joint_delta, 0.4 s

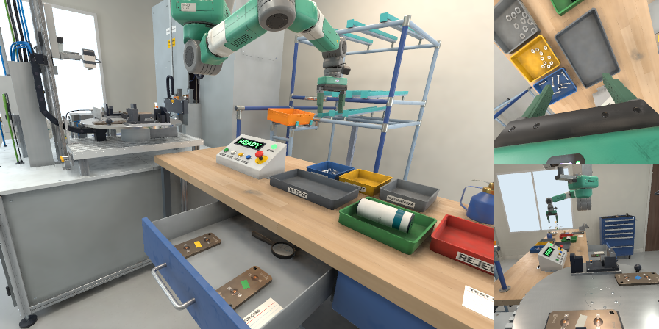R joints 135 109 -99 102 102 -81 -65, 20 -505 488, -10 -6 -99, -50 87 0, 95. Torso joints 223. Camera -968 -269 528, 96 8 -28, 10 -99 5

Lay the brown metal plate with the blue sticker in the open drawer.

R467480546516512462590500
